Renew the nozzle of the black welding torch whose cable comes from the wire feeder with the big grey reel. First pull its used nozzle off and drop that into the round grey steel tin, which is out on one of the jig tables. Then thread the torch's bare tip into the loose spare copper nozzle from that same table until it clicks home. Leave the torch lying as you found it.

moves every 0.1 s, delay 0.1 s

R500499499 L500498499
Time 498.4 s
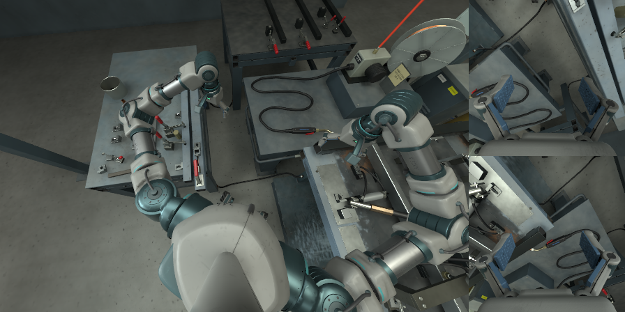C568 R582624307500600501411499546096e622604245 L472641360499600500412500547096e404620338

B501500497
B503499488
R501499498 B505497476
B507496464
B510495453
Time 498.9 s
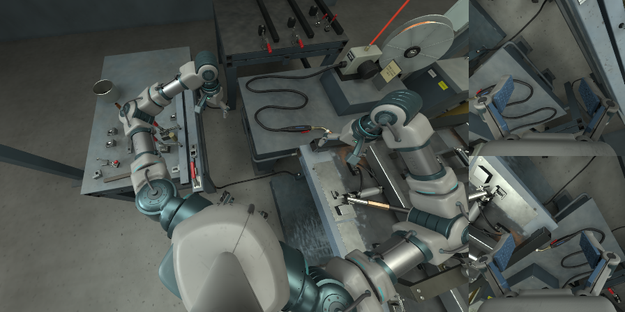C568 R583624306500600500411500546096e623604245 L473641360500600500412500547096e405620338

B512493443
B513492435
B515492429
L501498497 B516492425
B516491423
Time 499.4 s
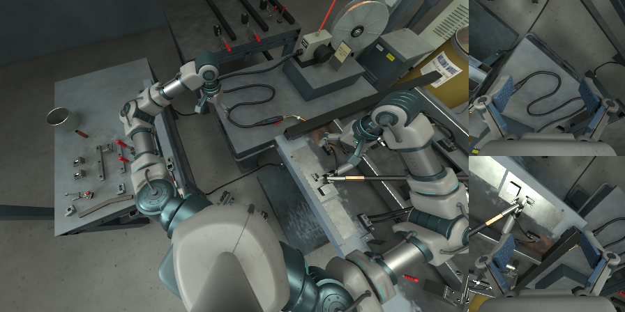C568 R583624306500600501411499546096e623604245 L472641360499600500412500547096e404620338

B515491423
B515491425
B515492428
B513493435
B511494444
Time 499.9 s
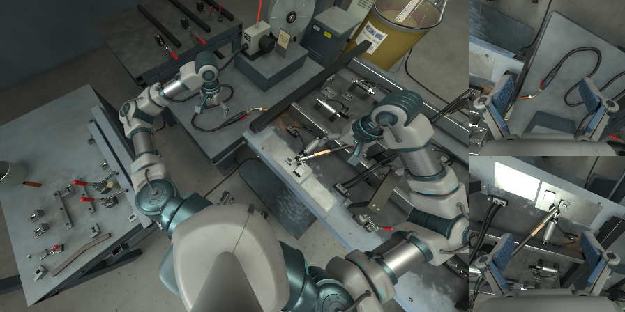C568 R582624306499600501411499546096e621604245 L472641359499600499412500547096e403620338

B510494453
B508496463
B505497476
B502499488
hold
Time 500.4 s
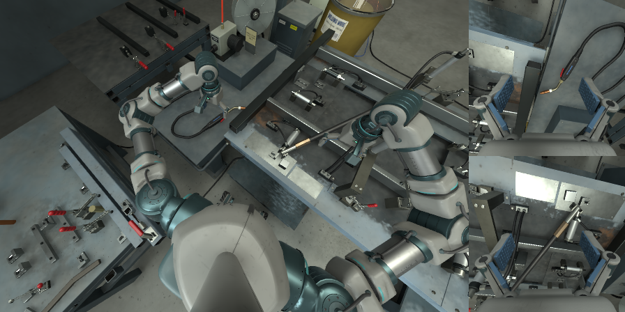C568 R582624306499600501411499546096e621604245 L472641360499600500412499547096e403620338

hold
L498499500
hold
hold
hold
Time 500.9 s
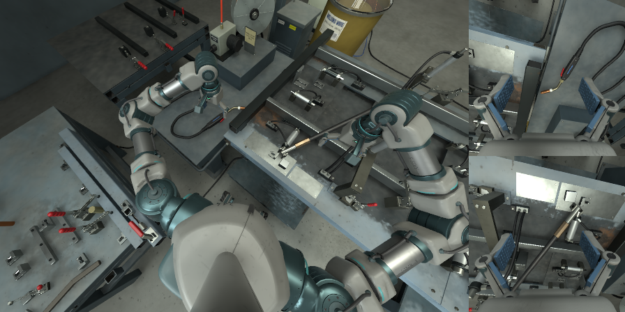C568 R582624307500600500411500546096e622604245 L472641360499600500412500547096e404620338

R487506512502506508460e498496503 L494511515500503500474e493495497
R474513527504511515460e497494505 L487524531500506500500e487492494
R469516533505513518460e495503510 L483530539501508500500e490497495
R468515533506513519472e495515512 L483530538501508499500
R469515533506514519500 L484531536501507499500
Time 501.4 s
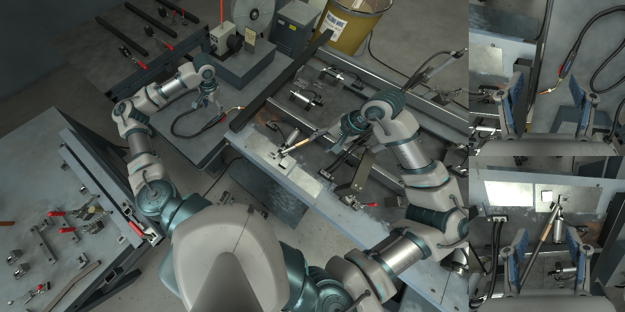C568 R570630319477597508424476560050e620605249 L466653375500600499417500556070e400618336

R469515533506514519500 L485532535501507500500
R469515532506514519500e493530512 L486534534501507500500
R469515532506514519500 L487535533502507500500
R470515533506514519500 L487536532502507500500
R470514533507514519500 L487537530502506501500
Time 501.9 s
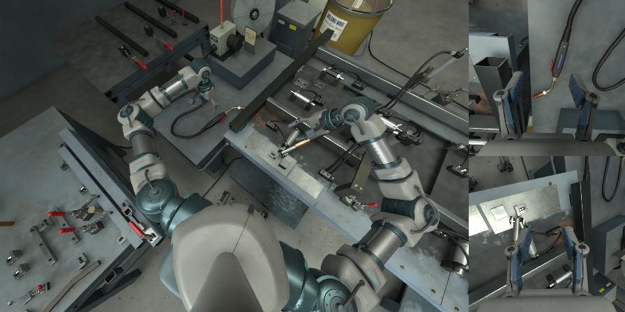C568 R553639338450583526454449573050e616619255 L458672393500600499425501566070e403624336

R470514533507514519500 L488539526501506500500
R469515532506514519500 L490543522501506500500
R470514532506513519500 L494546515502504500500
R471514533506514519500 L497548508502503500500
R470514533506514519500 L499550502501503500500
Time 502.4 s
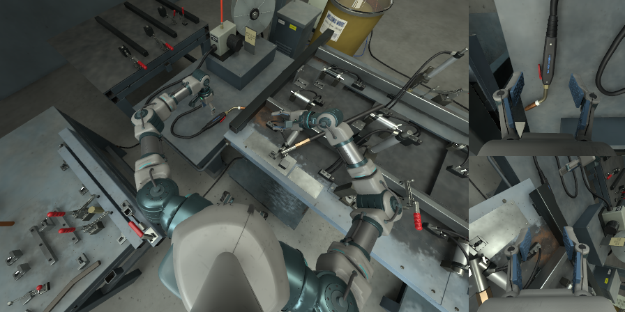C568 R537648356434559547493433574050e609635260 L454697404500600499431501572070e410633337

R472512530506513518500 L500547499
R483507518504509511500 L500529499502501501500
hold
R500497498502501501500 L501498498501500500500
hold
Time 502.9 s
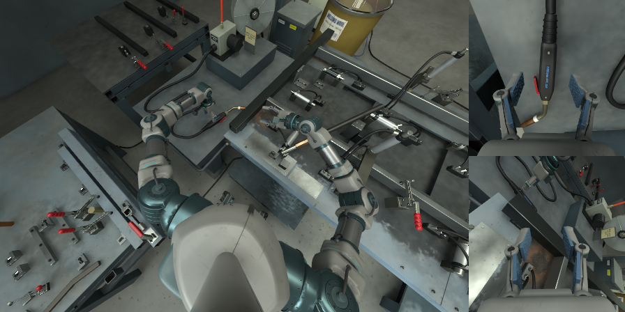C568 R530652365432545558514430570050e604643262 L454710404500600500432500574070e413638337

hold
L500498499
hold
L500496498
R500497497 L500496497
L500496498
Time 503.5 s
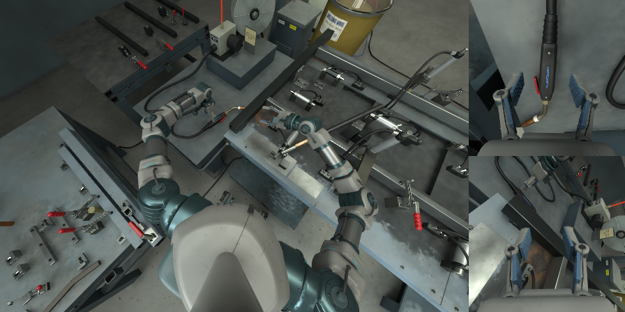C568 R530651365432545558514430570050e604643262 L454710404500600500432500574070e412638337

hold
hold
hold
L501519500500501500500
L501538502
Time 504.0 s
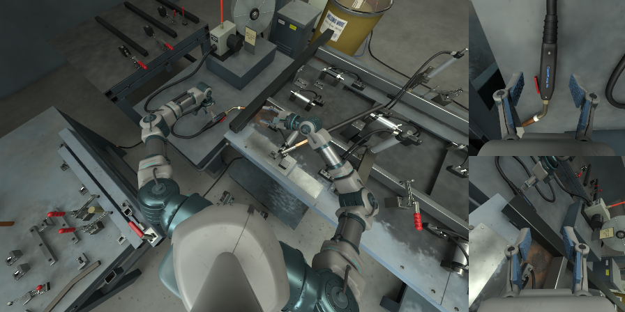C568 R530651364432545558514430570050e604643262 L454713404500600500433500574070e414640337

L500542502
L500534502
L500527499
L501521498
L501511498
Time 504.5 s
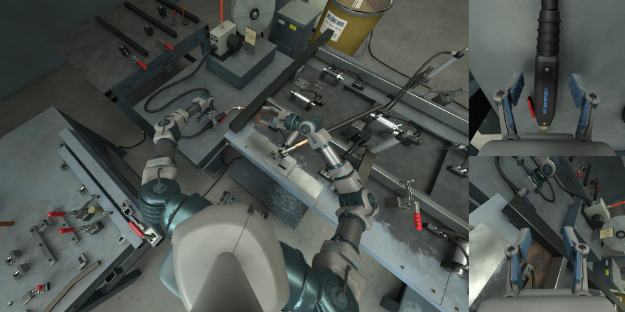C568 R530651364432545558514430570050e604643262 L454732405500600499433501574070e424648336

L500503498
hold
hold
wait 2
L500497498500501500460
L500497498500501500460
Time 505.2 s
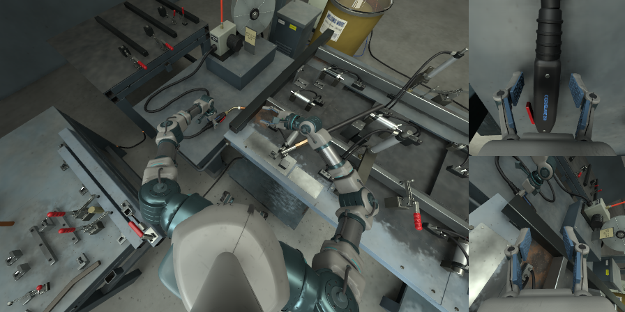C568 R530651364432545558514430570050e604643262 L454733405500600500433500574070e424649336

L500497499501500500460
L500498499501499500460
L500498498500500500464
hold
hold
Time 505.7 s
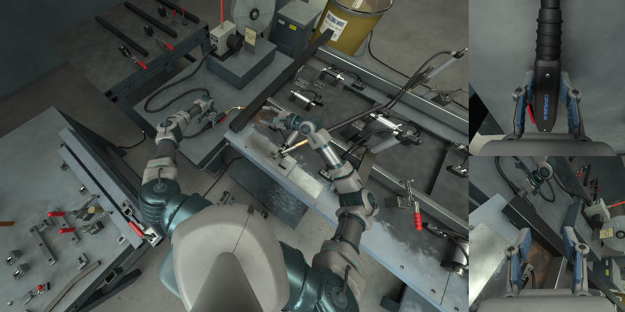C568 R530651364432545558514430570050e604643262 L453733405500600500434500575035e424649336

hold
R498500501 L499482497499500498500
R495501503 L498465495497500495500e483485502
R493501503 L498449495496501489500e475479501
R494501502 L496439493494501485500e474480499
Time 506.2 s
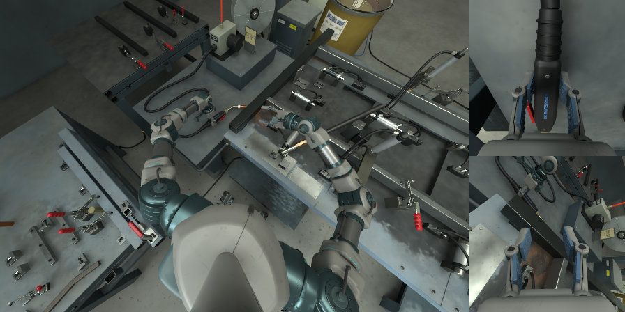C569 R528652365432545558514430570050e602643263 L453722403508600496435508575035e416644335

R495502502 L496435492492501484500e479481499
R495502503 L496437492491501484500e486482500
R495503503 L496441492492502485500e490484501
R495503503 L495446491493505486500e494486503
R494502502 L494460489495511491500
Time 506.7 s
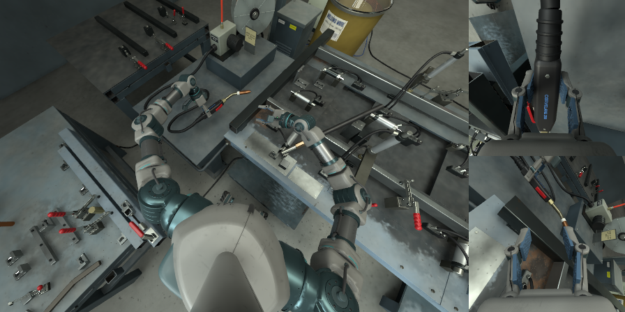C569 R525655368432545558514430570050e599644266 L451693399534592480446537576035e405635334

R494501503 L493474489497515495500
R495502504 L493484489498517498500
R495502503 L493489489500518499500
R494502502 L493490489501519499500
R495502503 L493491489501519499500
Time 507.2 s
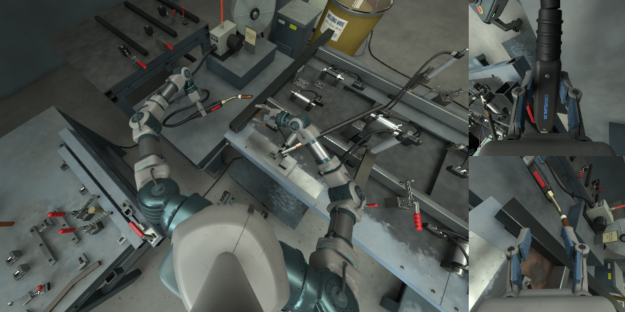C569 R522657371432545558514430570050e596645268 L446687394529589466474542587035e406632335

R495502503 L493492489501519499500
R495502503 L494492490501519499500
L496492493501512499500
R499498498
hold
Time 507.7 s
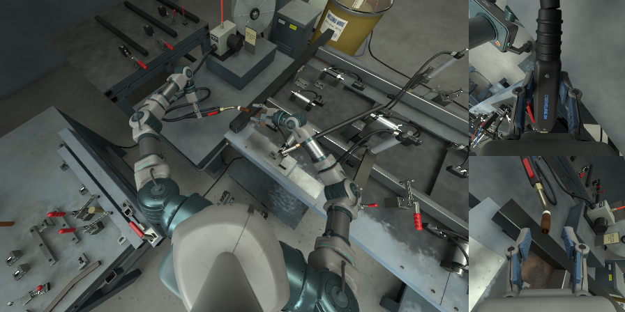C569 R520658373432545558514430570050e594645270 L443686390520589460494542591035e407632335

hold
R501498498
hold
L502495498
R502498497
L502495498
hold
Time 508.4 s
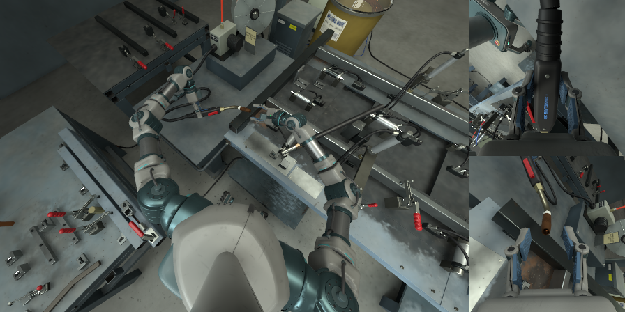C569 R520658373432545558514430570050e594645269 L444686390521589460494542591035e407632336

hold
hold
R497507507501500502500
R493516516502499504500
R489518518503499503500
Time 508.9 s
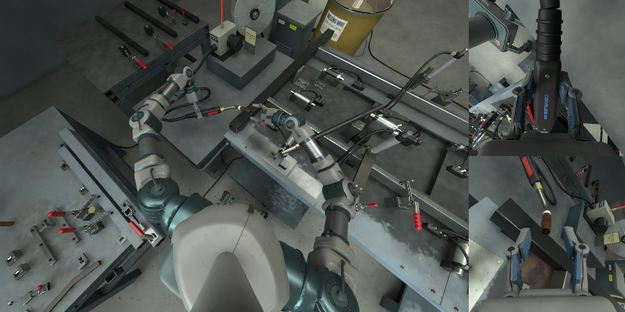C568 R518662377430542558515430569050e590648271 L444686390521589460494542591035e407632336

R486514516502499502500 L500495498
R484510513501500501500
R484507512
R483507512
R484507511
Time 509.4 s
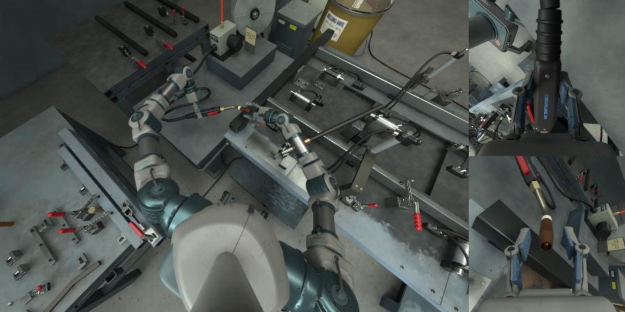C569 R510669385429540558516429568050e577650277 L444686390521589460494542591035e406632335

R491503506
R498499500
hold
hold
R500498497500500500460
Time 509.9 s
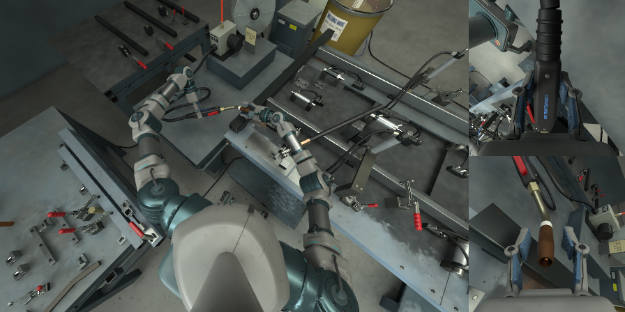C569 R508671387429540559516429568050e573649279 L444686390521589460494542591035e407632335

R500498498500500500460
R500497498500500500460
R501497497501500500460
hold
hold
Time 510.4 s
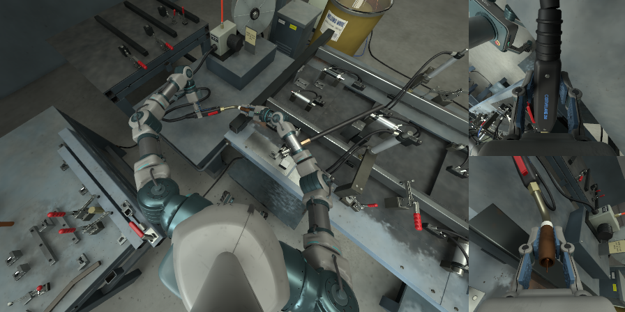C569 R508671387429540559516428568020e573650278 L444686390520589460494542591035e407632335

R501497498
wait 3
R501497497499501501500
R501497497492505507500
R502497497484509514500
R503496497477513519500 L501495499501502499500
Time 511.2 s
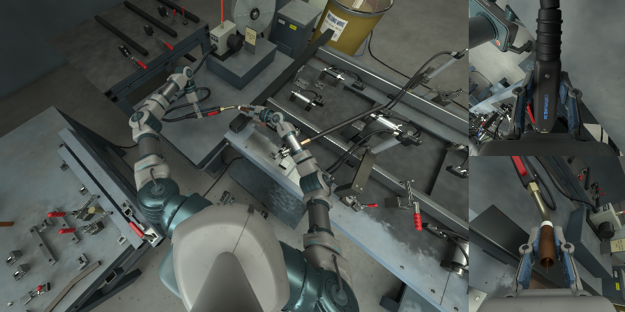C569 R508671387429540559524436573020e573649278 L444686390521589460494542591035e407632335

R503496496473516522500
R503496496469518526500
R503496496465520530500
R504496496463521531500
R504496496463521530500 L499496498
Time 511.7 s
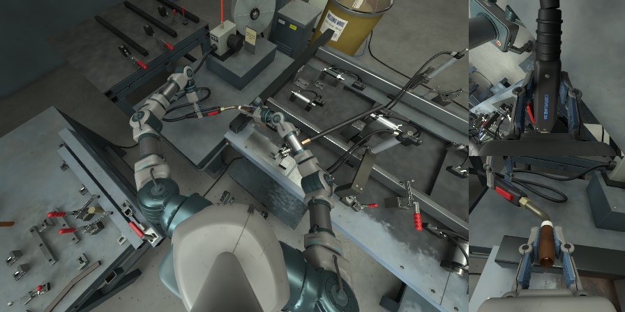C569 R508670387429539558564502577020e575649278 L444686390520589460495542591035e407632336

R504496496466520528500
R504496496470518525500
R505496496475514521500
R505496496482511515500
R505496497496503503500
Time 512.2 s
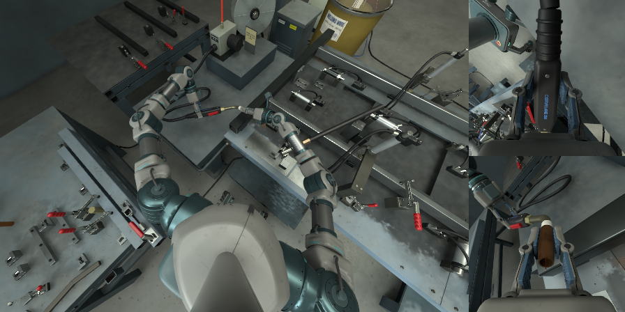C569 R509670386429540558566566535020e577647278 L445686390520589460496542591035e407632336

R505495496512494491500
R506495496522488482500
R506496496528485477500
R506496497533482473500
R506496496536480471500
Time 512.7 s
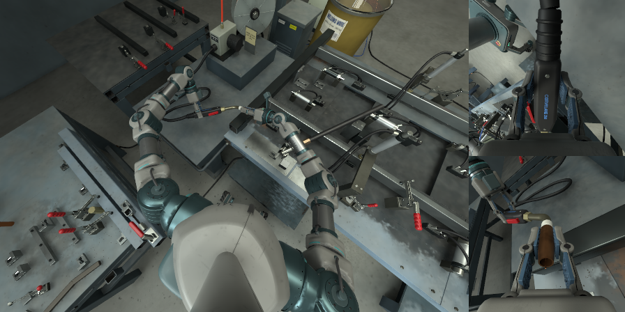C569 R509669385429540558570534562019e578648278 L445686390521589460496542591035e407632336

R506496496537479469500
R506496496537479469500
R506496496535481472500
R506496496531483475500
R506496496526486479500
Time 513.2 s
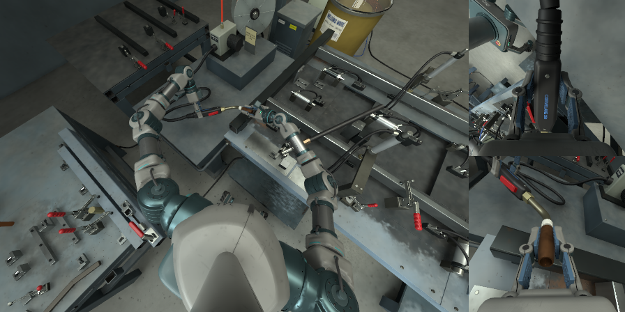C569 R510669385429540558534447578019e578649277 L445686390521589460496542591035e407632335

R506495497521489483500
R505496497513493490500
hold
hold
hold
